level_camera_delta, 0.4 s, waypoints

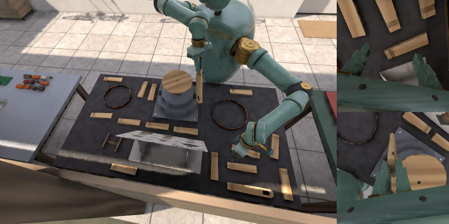R 120 594 620, 7 96 -27, -82 -10 -57, 11. L 280 783 238, -7 99 -7, -70 -10 -70, 73. Base. Camera 943, -5 85 53, 100 6 0

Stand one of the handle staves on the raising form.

R500510516521549489489 L533556418485489476500 B500500500
